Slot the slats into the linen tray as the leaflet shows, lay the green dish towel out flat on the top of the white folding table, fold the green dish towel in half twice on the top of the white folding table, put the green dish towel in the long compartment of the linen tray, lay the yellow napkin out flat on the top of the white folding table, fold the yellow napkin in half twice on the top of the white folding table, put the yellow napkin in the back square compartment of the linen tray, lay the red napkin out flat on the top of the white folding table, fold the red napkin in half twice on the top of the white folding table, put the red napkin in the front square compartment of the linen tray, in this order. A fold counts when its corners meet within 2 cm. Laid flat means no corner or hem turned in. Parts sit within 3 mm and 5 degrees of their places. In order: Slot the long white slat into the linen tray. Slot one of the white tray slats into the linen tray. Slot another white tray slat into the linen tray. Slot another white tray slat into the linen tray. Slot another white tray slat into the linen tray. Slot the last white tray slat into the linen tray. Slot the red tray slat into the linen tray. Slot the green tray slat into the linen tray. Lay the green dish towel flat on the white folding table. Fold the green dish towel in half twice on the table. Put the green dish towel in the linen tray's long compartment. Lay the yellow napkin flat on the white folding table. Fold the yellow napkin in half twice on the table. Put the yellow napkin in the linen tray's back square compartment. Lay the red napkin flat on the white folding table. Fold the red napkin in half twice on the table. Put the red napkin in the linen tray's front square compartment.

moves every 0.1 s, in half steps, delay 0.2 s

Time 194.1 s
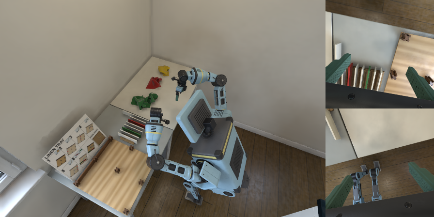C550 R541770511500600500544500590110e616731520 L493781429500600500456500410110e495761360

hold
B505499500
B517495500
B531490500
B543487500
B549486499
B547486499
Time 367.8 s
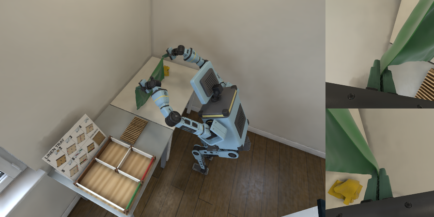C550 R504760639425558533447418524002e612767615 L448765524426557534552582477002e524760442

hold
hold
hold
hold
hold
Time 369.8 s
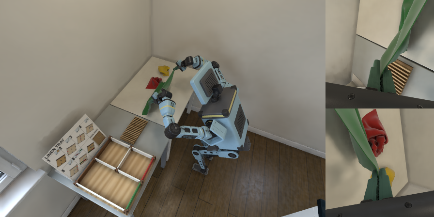C550 R537794625439574528433433530002e640781631 L481796509438574528567567469002e523768419

R556558477496500489500 L552554474496500489500
R556556477496498489500 L553550476494500490500
R552556479494500490500 L551552477494500490500
R549552481495500491500 L548552479497500490500
R548552479497500490500 L545552478497500490500
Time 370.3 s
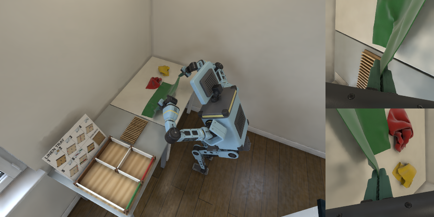C550 R552809619446581524427441533002e652786633 L496810503446580524573559467002e524772412

R546550480497500490500 L542548478495500491500
R544548481495500491500 L542546480495500491500e501508490
R543548482495500491500 L540546481497500490500
R541546483495500491500 L540544481497500490500
R541544483498500492500 L537544481496500493500
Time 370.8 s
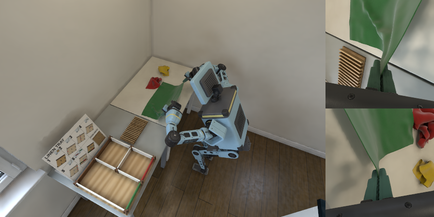C550 R565823614452585521422448535002e661790633 L508824497452585522578552465002e524776408

R538542482498500492500 L537540483496500493500
R537540483496500493500 L537538483496500493500
R536538486496500493500 L535536484496500493500
R532536488496498493500 L531534486499500494500
R529530490497500495500 L528530488499500494500e501504497
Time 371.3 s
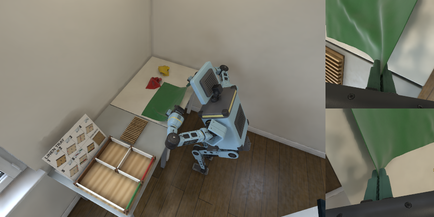C550 R576835609458589519419454536002e668793632 L518835492458589519581546463002e524781407

R526526489497500495500 L525528488497500495500
R523524491 L522522490498500497500
R520522491500500496500 L518520492498500497500
R517518493500500496500 L515516494498500497500
R511514496498500497500 L513514495498500497500
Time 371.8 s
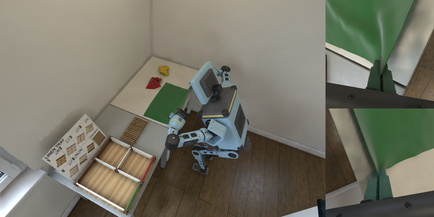C550 R583842607462591517417458537002e673794632 L525842489462591517583542463002e524783406

R505508497 L507508496
L502502499
hold
R500500500
L500500500
R500500500500500500518 L500500500500500500518
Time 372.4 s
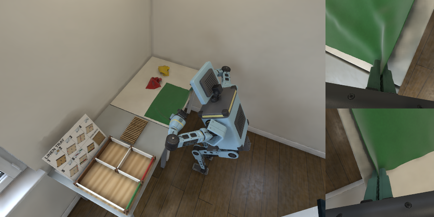C550 R584844606463592516416460537002e674795631 L527844489463591517583541462002e523784407

hold
hold
hold
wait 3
R503484498499500498505 L502484499498500497500
R507468496497500495504e496484500 L505470497499500494504
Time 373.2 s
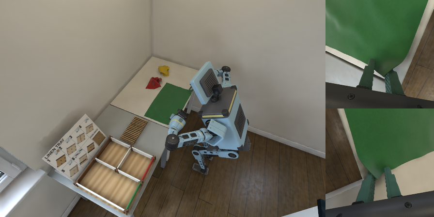C550 R584844606463592516416460537020e674795631 L527844489463591517583541462020e523784407

R507460496498500492500 L507462496498500492500
R505460497497500490500 L506462499495500491500
R502462499494500490500 L503462501495500491500
R492460502495500491504 L498460504497500490504
R475462508497500490500 L482464508497500490500
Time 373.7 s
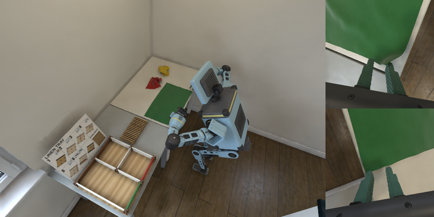C550 R586835605469594514414466538025e671791632 L528835488469594514586534461024e524778406

R456466516496500489504 L464470514495500491504
R438468525495500487500 L445472521494500490500
R425466530494500485503e413478502 L433470528495500487504
R418474534494500485500 L423472531494500485500
R415482536495500487500 L417478532494500485500
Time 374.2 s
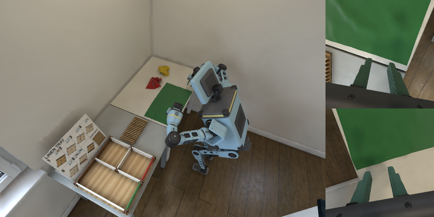C550 R575825609480598509411478540036e653787633 L518826492479597510589524460036e523775411

R411498538496500489500e409488483 L415490536495500487500e488494555
R410508541497500490500 L415500536495500491500
R414516543496500493500 L416512535496500493500
R419524543497500495500 L416524535496500493500
R423524543499500494500 L421528535497500495500
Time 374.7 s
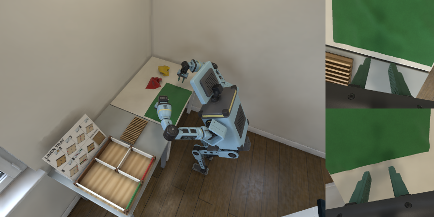C550 R550823619492600503409491540036e627785627 L495822501491600504591510459036e520775426

R426522541499500494500 L430526534497500495500
R432520535500500496500 L437522530497500495500
R441520530501500497500 L445520525496500498500
R451520527501502497500 L452518521497498499500
R462516522501502497500 L462516518499498498500
